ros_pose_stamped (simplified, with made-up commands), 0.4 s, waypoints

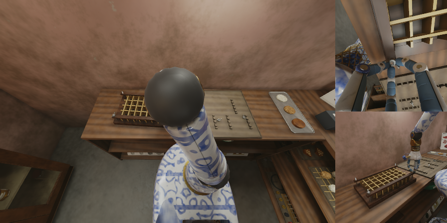R 363 124 93, 0 0 -100, 71 -71 0, 9, tips 0 -13 144, 19 8 147, -3 2 141. Base. Head 0 57. Camera 9 152 728, 54 0 -84, 0 -100 0
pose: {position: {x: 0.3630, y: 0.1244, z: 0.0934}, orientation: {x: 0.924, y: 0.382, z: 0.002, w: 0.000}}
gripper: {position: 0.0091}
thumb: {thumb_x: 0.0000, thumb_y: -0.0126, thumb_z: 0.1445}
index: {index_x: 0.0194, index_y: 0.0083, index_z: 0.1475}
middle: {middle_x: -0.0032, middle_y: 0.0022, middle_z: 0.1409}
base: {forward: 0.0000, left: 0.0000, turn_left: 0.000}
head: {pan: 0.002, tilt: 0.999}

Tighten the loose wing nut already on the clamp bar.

pose: {position: {x: 0.3748, y: 0.1250, z: 0.1135}, orientation: {x: 0.701, y: 0.714, z: -0.002, w: 0.001}}
gripper: {position: 0.0174}
thumb: {thumb_x: 0.0000, thumb_y: -0.0169, thumb_z: 0.1437}
index: {index_x: 0.0249, index_y: 0.0100, index_z: 0.1471}
middle: {middle_x: -0.0089, middle_y: 0.0056, middle_z: 0.1414}
base: {forward: 0.0000, left: 0.0001, turn_left: 0.000}
head: {pan: 0.003, tilt: 0.999}
